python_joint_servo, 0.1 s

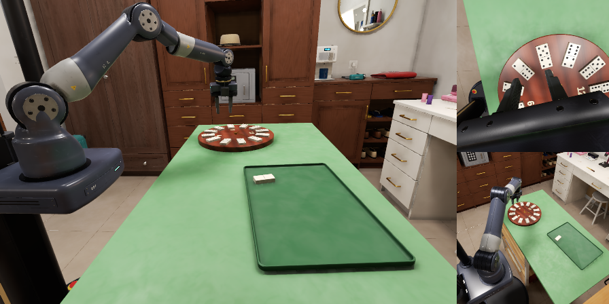R joints -48 61 41 9 72 -58, 472 505 109, -4 17 -99, 97 23 0, 44. Torso joints 505. Base. Camera 583 -564 316, -9 93 -35, 100 8 -4
arm.servo_j([-0.837, 1.070, 0.715, 0.149, 1.258, -1.010])
arm.gripper.move(0.044)
torso.move(0.505)
base.move(0.000, 0.000, 0.000)

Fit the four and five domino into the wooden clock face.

arm.servo_j([-0.836, 0.963, 0.811, 0.148, 1.272, -1.009])
arm.gripper.move(0.079)
